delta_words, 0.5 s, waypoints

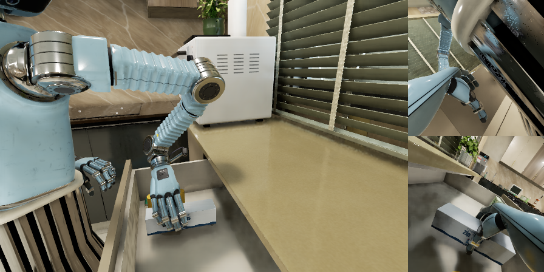R -88 414 506, 18 98 -3, 23 -7 -97, 52, tips 16 48 128, 25 116 128, 6 116 128, -11 116 122, -28 117 106. L -374 375 610, 42 88 -20, -79 47 39, 81, tips 16 -40 127, 25 -138 127, 6 -138 127, -11 -139 122, -28 -141 106. Camera 482, -1 31 95, 100 4 0

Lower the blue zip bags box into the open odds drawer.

R left 1 down 43 tipaway 0 close 15t500508500i499491499m500495499r500498500l500499500 L right 0 close 1t500501500i500499500m500501500r500500500
